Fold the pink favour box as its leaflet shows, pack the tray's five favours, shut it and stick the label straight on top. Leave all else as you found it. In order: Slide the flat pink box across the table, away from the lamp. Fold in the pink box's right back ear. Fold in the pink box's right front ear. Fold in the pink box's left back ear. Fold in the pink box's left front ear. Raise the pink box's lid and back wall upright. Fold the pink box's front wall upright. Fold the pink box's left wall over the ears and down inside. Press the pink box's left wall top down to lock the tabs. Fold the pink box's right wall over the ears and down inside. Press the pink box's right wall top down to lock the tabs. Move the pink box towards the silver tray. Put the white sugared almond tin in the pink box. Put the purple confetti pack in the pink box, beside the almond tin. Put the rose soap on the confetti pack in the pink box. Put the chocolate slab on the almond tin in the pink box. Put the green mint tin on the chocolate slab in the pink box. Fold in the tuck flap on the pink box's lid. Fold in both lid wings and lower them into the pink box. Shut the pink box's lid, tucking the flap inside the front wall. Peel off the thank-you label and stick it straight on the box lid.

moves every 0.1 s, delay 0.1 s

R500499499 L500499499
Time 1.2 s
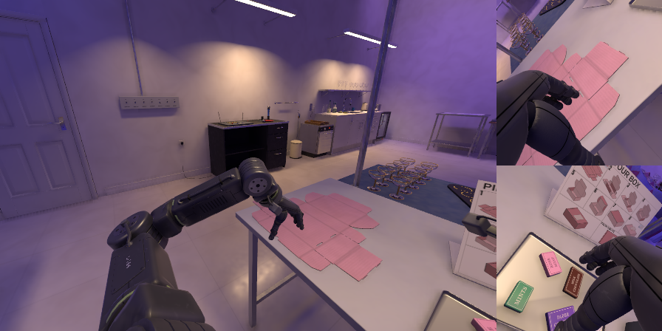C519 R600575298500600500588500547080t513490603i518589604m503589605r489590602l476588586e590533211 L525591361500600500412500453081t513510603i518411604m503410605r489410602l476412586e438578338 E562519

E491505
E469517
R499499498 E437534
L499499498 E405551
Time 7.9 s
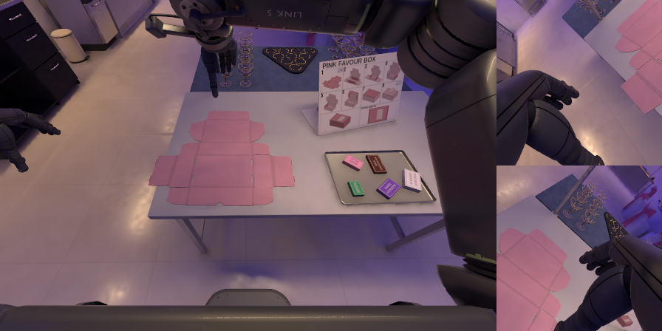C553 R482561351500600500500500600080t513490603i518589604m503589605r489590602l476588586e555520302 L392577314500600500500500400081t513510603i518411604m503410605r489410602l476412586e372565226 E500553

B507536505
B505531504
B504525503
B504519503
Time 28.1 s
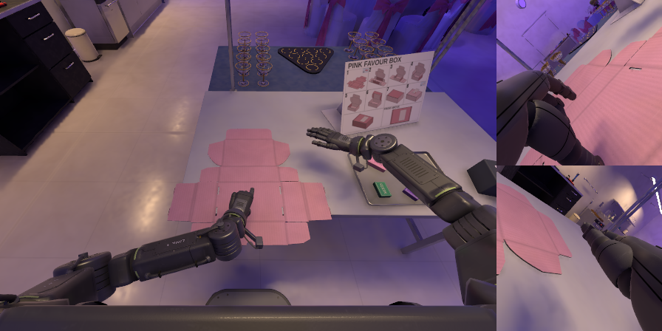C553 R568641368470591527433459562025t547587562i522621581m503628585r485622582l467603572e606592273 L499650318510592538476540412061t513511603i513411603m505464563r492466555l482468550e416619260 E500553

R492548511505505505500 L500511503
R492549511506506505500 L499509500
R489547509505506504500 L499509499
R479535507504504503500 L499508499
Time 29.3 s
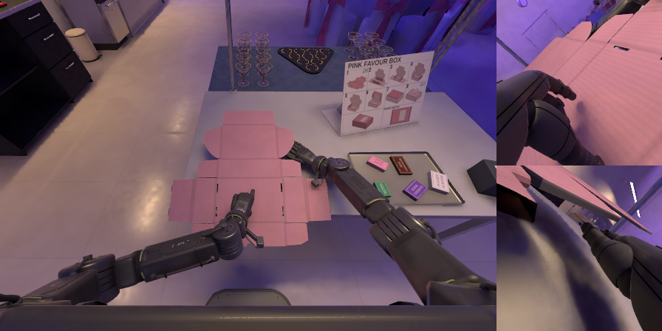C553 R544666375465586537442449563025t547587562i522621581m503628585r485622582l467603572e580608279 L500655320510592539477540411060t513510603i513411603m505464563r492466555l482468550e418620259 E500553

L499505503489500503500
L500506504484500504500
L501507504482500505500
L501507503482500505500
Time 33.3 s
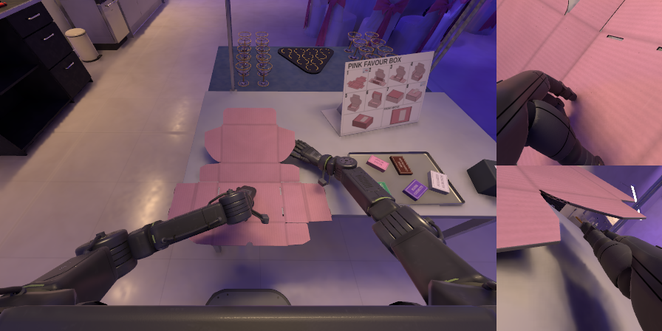C553 R555664375463585537441448561025t547587563i522620581m503628585r485622582l467603572e582605281 L500659322500600500475500403061t513511603i513412604m505464563r492466555l482468550e424616271 E500553

R520502500
Lt501496501
hold
Li501513503
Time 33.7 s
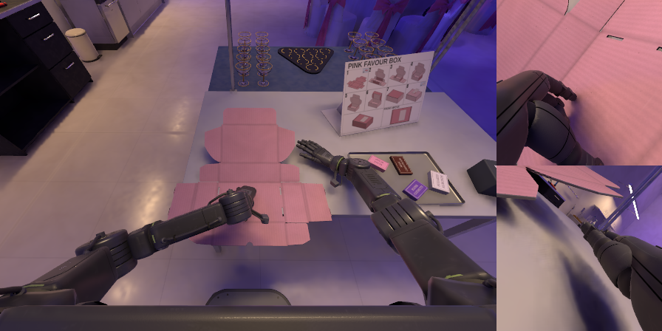C553 R562665375464585538441448562025t547587563i522620581m503628585r485622582l467603572e581604283 L500659322500600500475500403061t513511603i513411604m505464563r492466555l482468550e424616271 E500553

R500499499500501500500
hold
hold
hold
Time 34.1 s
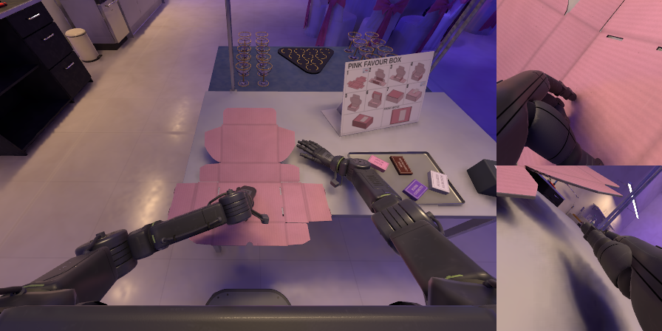C553 R562665375464585538442448562025t547587563i522620581m503628585r485622582l467603572e582604283 L500659322500600500475500403061t513511603i513411604m505464563r492466555l482468550e423616271 E500553

Lt501495501
hold
hold
Lt501495501
Lt501496500
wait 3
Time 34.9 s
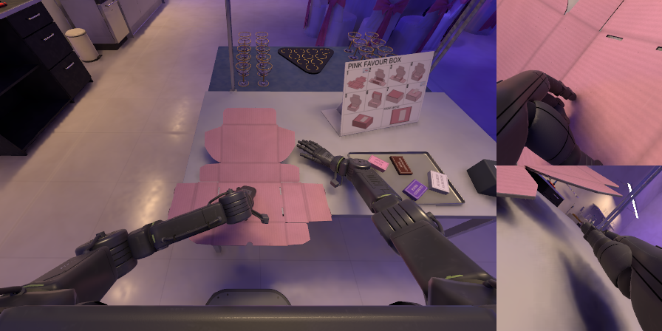C553 R562665375464585538442448562025t547587563i522620581m503628585r485622582l467603572e582604283 L500659322500600499475500403059t513509603i513412604m505464563r492466555l482468550e424616271 E500553

L498506498t500497501
hold
hold
hold
hold
hold
hold
hold
Li500513503
hold
hold
hold
hold
hold
hold
hold
Lt499498500
hold
hold
hold
Li501513503
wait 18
R505498479496492495500
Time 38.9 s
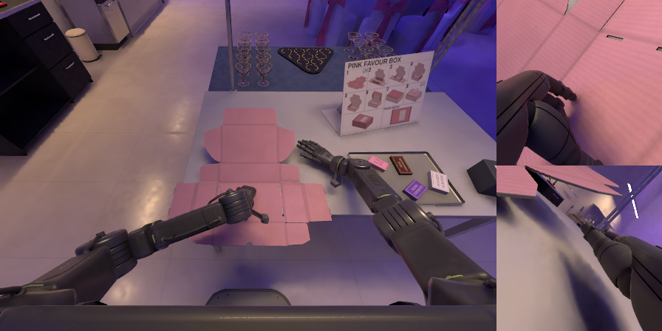C553 R562665375464585538442448562025t547587563i522620581m503628585r485622582l467603572e581604283 L500659322500600499475499403059t513509603i513412604m505464563r492466555l482468550e423616271 E500553

R510497457492484490500e545495472
R513498442489479488500
R511502439489480489500
R502510451492485492500
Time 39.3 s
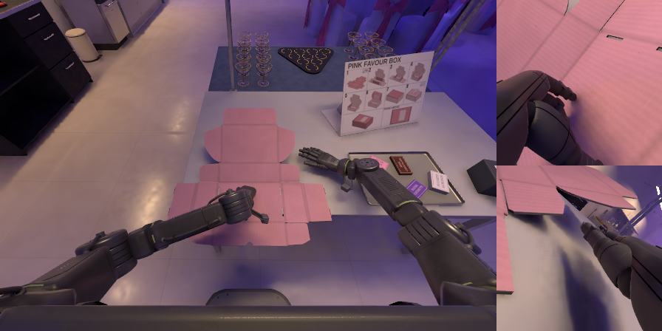C553 R566665363468591526427459555025t547587563i522620581m503628585r485622582l467603572e592603276 L500659322500600499475499403059t513509603i513412604m505464563r492466555l482468550e423616271 E500553

R492516466
R481513481
R475506490
R477494491499499500500
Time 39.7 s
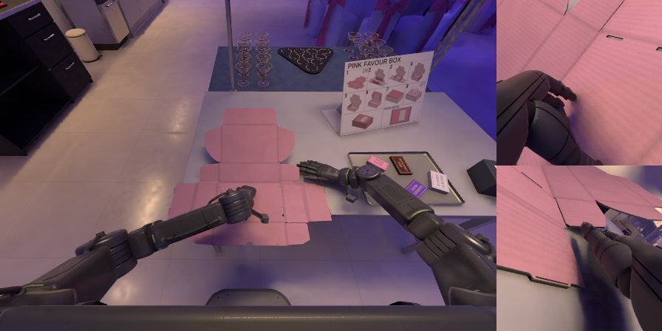C553 R563669352471594518420466550025t547587563i522620581m503628585r485622582l467603572e599603269 L500659322500600499475499403059t513509603i513412604m505464563r492466555l482468550e423616271 E500553

R483485487499499499500
R489478482499500498500e524484487
R491475479499500498500 Lt499498500
R491474477498500497500i502501499
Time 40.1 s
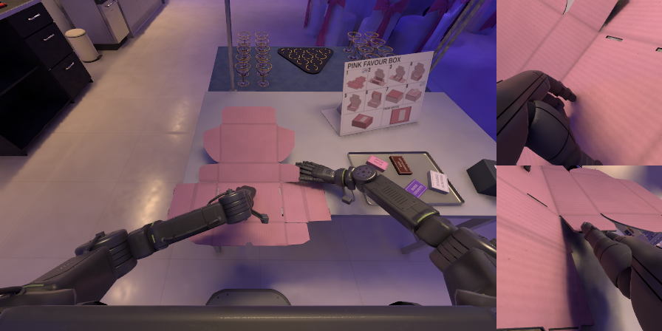C553 R558663347472595517420468550024t547587563i521620582m503628585r485622582l467603572e605599265 L500659322500600499475500403058t512509603i512412604m505464563r492466555l482468550e423616271 E500553

R490475476498499497500 Lt500498500
R488476476498499497500i502501498
R485479477497500497500i502500499
R481483480497500496500i502501498
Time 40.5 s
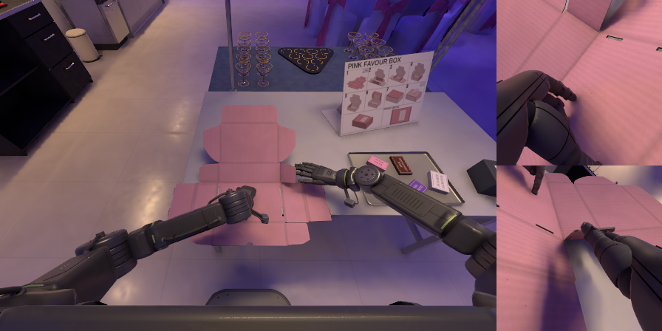C553 R555657340476596515418472550024t547587563i522620582m503628585r485622582l467603572e611593261 L500659322500600500475500403058t513509603i512412604m505464563r492466555l482468550e423616271 E500553

R477487483497500496500
R473491488497499495500
R470494492496499495500i502501499
R469499499496499494500i502501499e490499521
